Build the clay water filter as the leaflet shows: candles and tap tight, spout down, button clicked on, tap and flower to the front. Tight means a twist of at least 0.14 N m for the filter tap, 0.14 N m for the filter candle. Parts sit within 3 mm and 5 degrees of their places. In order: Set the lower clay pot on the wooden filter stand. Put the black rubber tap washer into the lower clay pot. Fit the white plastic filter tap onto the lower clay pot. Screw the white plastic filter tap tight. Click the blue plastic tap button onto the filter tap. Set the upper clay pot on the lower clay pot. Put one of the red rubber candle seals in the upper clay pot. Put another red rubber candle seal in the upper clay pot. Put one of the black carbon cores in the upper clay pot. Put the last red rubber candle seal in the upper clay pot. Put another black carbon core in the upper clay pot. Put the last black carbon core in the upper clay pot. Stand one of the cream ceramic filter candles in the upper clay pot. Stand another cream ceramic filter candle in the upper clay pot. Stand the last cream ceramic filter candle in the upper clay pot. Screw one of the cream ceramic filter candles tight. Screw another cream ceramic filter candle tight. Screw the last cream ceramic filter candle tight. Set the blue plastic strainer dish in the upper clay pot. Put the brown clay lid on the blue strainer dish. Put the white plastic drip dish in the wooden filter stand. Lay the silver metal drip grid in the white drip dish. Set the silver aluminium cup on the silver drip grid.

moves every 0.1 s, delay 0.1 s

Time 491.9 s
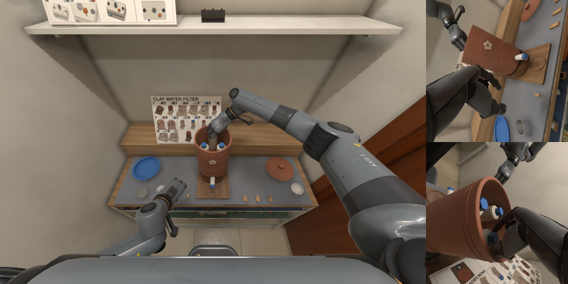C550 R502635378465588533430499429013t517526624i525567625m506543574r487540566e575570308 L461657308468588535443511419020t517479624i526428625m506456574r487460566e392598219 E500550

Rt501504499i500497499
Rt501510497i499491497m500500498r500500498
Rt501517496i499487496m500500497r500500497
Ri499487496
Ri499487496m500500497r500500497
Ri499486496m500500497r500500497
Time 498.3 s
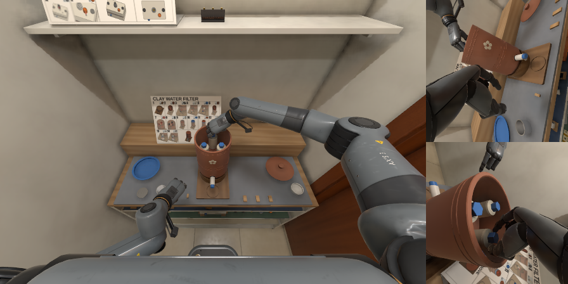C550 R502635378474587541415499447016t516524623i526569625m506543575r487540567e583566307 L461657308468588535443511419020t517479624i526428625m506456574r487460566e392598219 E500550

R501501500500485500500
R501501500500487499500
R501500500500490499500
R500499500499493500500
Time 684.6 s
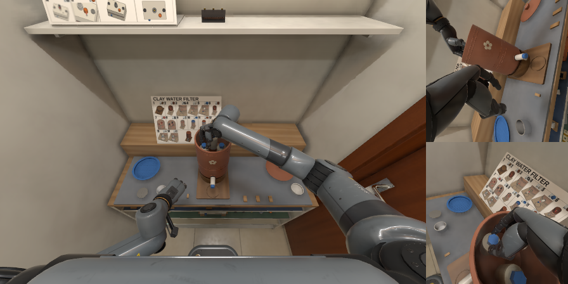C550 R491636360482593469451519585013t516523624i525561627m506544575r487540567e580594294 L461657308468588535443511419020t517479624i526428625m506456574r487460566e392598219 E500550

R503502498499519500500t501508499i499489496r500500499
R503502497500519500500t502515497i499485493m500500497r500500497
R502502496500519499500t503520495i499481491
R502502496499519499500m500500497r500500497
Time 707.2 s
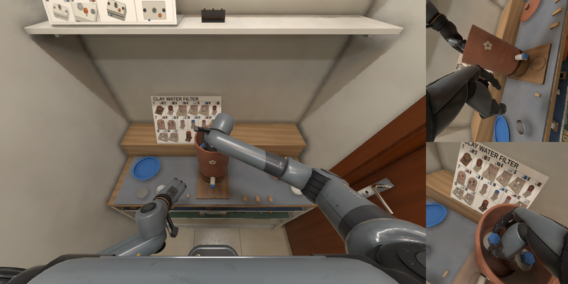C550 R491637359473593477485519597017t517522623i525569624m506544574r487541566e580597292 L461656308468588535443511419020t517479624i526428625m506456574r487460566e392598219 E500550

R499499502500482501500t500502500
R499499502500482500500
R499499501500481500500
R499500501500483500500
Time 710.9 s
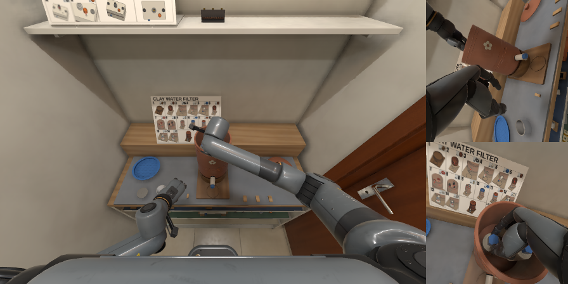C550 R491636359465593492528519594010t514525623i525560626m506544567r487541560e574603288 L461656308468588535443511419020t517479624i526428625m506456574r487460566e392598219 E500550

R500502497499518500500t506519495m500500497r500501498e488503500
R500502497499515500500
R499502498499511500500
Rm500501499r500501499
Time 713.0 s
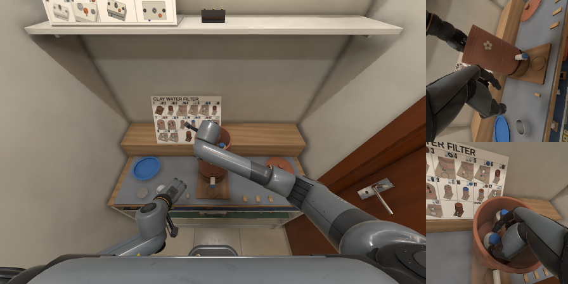C550 R491637359464593497544519588018t517523623i526570625m506544574r487540566e571604288 L461657308468588535443511419020t517479624i526428625m506456574r487460566e392598219 E500550

R501500502500483500500
R500500502500482500500
R499499502500482500500
R500499502500482500500e513492504
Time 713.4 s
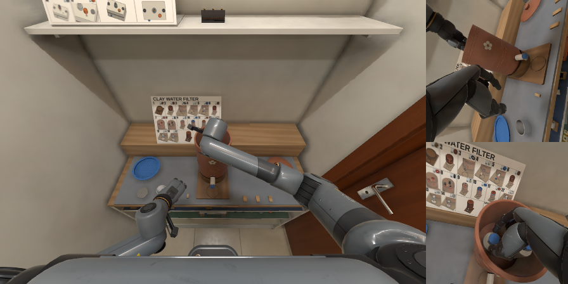C550 R491637359466593488519519596017t517523623i526569625m506544575r487540567e575602289 L461657308468588535443511419020t517479624i526428625m506456574r487460566e392598219 E500550

R500500502500482501500e513491504
R500500501500483501500e510492504
R500500502500483500500
R500500502500482500500
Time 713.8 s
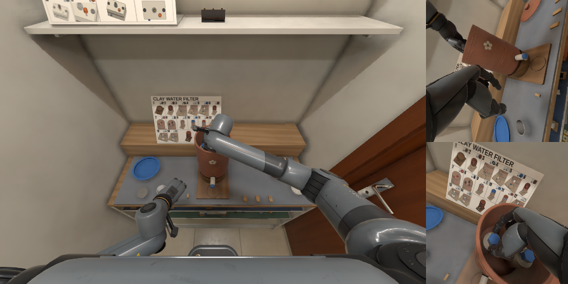C550 R491637359471593479492519598017t517523624i526569625m506544575r487540567e580597291 L461656308468588535443511419020t517479624i526428625m506456574r487460566e392598219 E500550

R500500501500483500500t500501500
R499500501500483500500
R499500502500482501500
R499500502500482501500t500502500
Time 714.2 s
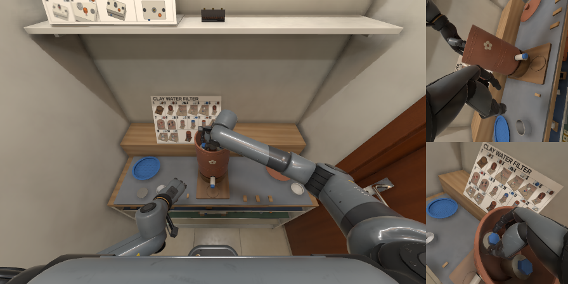C550 R491637360477593472466519592017t517523624i526569625m506544575r487540567e581594293 L461656308468588535443511419020t517479624i526428625m506456574r487460566e392598219 E500550

R499499501500483500500
R499500501500483500500t500501500
R498499501500484500500
R499499500500488500500
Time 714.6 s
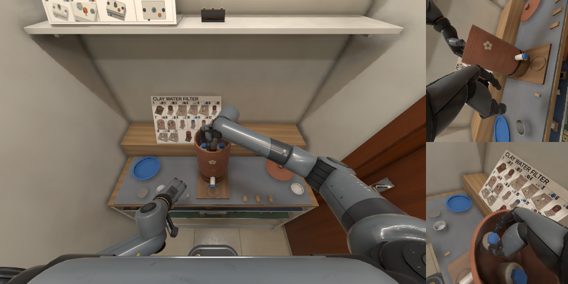C550 R491637360485593467443519580016t517524624i526569625m506544575r487540567e581590296 L461656308468588535443511419020t517479624i526428625m506456574r487460566e392598219 E500550

R499499500500493500500t500499500
R500500500500497500500
hold
hold
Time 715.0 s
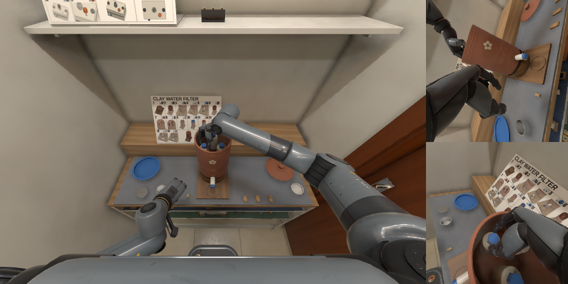C550 R491636360487593467438519576017t517523624i526569625m506544575r487540567e580589297 L461656308468588535443511419020t517479624i526428625m506456574r487460566e392598219 E500550

Rt500506500i500495500
hold
Ri500495500
Rt500499500i499495500
Ri499494500
Ri499493500
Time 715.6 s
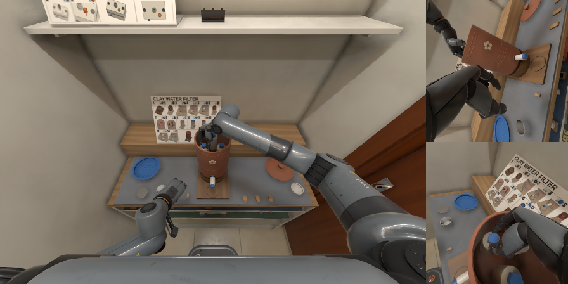C550 R491636360487593467438519576013t517525624i525565626m506544575r487540567e580589297 L461656308468588535443511419020t517479624i526428625m506456574r487460566e392598219 E500550

Ri499492499
Ri499491499
R501501499500503500500i499490499
R502501498500507500500i499490498
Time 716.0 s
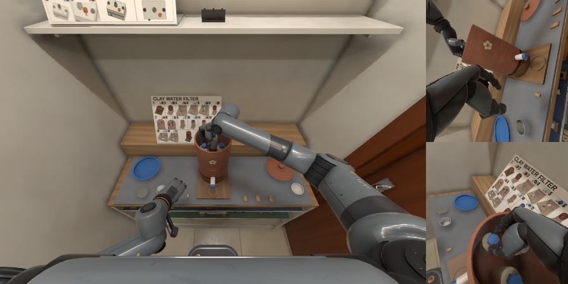C550 R491636360487593467439519577013t516523624i525561627m506544575r487540567e580590297 L461656308468588535443511419020t517479624i526428625m506456574r487460566e392598219 E500550

R503502498499512500500t501509499i499491497
R503502498499516499500t502516496i499484493m500500497r500500497e504504495
R503502497500518499500t503523494i498478490
R503502497500519500500t504523493i498476489m500500497r500500497
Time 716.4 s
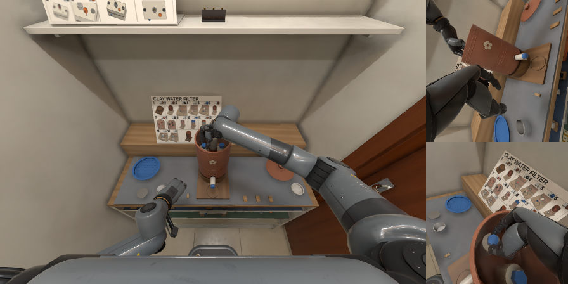C550 R491636360481593470455519587011t515525624i525560626m506544574r487540565e582592295 L461656308468588535443511419020t517479624i526428625m506456574r487460566e392598219 E500550

R503502498499519500500m500500497r500500497
R502502498499519499500t505521494m500500497r500500497
R502502498499519499500m500500497r500500497
R502502497499519499500
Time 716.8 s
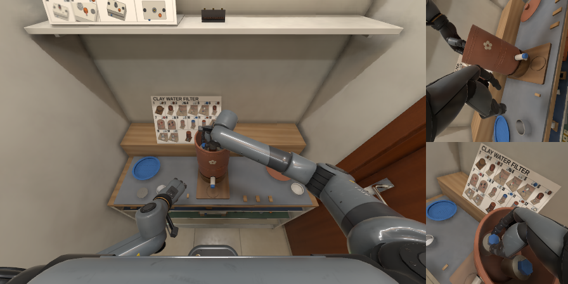C550 R491636360473593477481518597009t514526624i525560626m506544570r487540561e581596292 L461656308468588535443511419020t517479624i526428625m506456574r487460566e392598219 E500550

R502502497499517499500t506521494m500500497r500500497
R501502498499513500500
R501502498499508500500
Rt507521494m500500497r500501498
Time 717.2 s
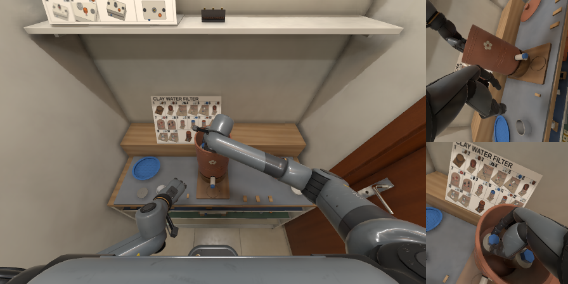C550 R491636359468593484503518598009t514526624i525559626m506544567r487540558e579599290 L461656308468588535443511419020t517479624i526428625m506456574r487460566e392598219 E500550

hold
hold
R500502498499504499500m500501499r500502499
R501502498499508499500
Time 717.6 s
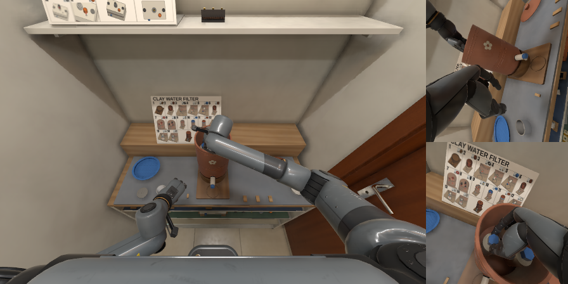C550 R491636359468593485505518598010t515526624i525560626m506544564r487541557e578599290 L461656308468588535443511419020t517479624i526428625m506456574r487460566e392598219 E500550

R501502498498510500500
R500502498498510500500
R500502498499509500500
R500502498499509500500
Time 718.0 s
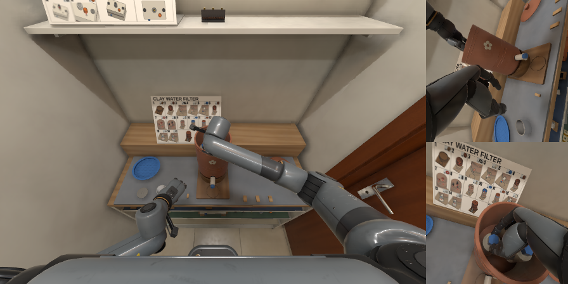C550 R491636359466593489519518596010t514526624i525559626m506545564r486543556e576601289 L461656308468588535443511419020t517479624i526428625m506456574r487460566e392598219 E500550

R500502498499509500500e495501501
R500502498499509500500
hold
Rt508521494
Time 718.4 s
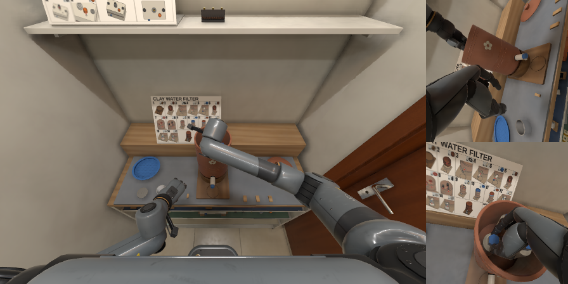C550 R491636359464593494531518593010t514526623i525559626m506545564r486543556e575602289 L461656308468588535443511419020t517479624i526428625m506456574r487460566e392598219 E500550

R500502499498501499500
hold
hold
R500502498499505500500
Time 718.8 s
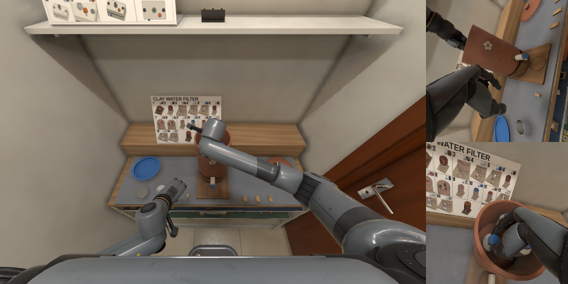C550 R491636359465593493532518593010t514526623i525559626m506545564r486543556e574602289 L461656308468588535443511419020t517479624i526428625m506456574r487460566e392598219 E500550

R500502498499510500500t509521494i498476489
R500502498499512500500
R500502498499511500500
R500502498499507500500
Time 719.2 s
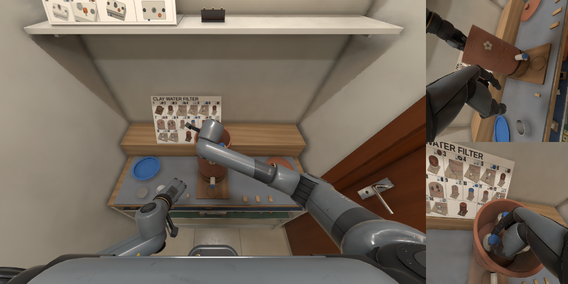C550 R491636359464593498543518588010t514526623i525559626m506545564r486543556e571603288 L461656308468588535443511419020t517479624i526428625m506456574r487460566e392598219 E500550

hold
hold
R500502498498505500500t510522494
R500502498498509500500
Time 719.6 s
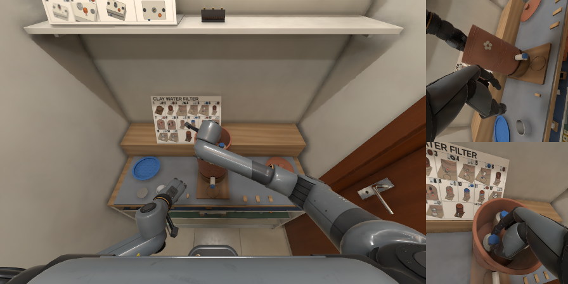C550 R491636359464593500547518586010t514526623i525559626m506545564r486543556e570604288 L461656308468588535443511419020t517479624i526428625m506456574r487460566e392598219 E500550

R500502498499510500500
R500502498499509500500
R500502498499506500500
hold
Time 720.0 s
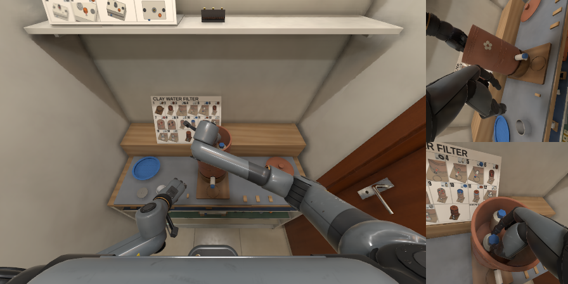C550 R491636359464593505558518580010t514526623i525559626m506545564r486543556e568605288 L461656308468588535443511419020t517479624i526428625m506456574r487460566e392598219 E500550

Rt511522494
hold
Rt509517496i498481493
Rt503506499i499494498
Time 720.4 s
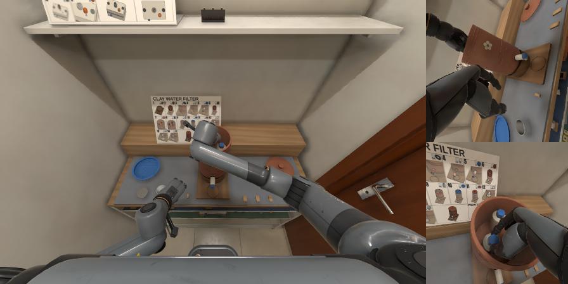C550 R491636359464593505558518579010t514526624i525559626m506545564r486543556e567605288 L461656308468588535443511419020t517479624i526428625m506456574r487460566e392598219 E500550

Rt500499500i500501500
Ri500501500
Rt500498500i500501500
R500502500t500497500i500502500
Rt501494500i501506499m500500502r500499502
Rt502494500i501511498m500499505r500499505
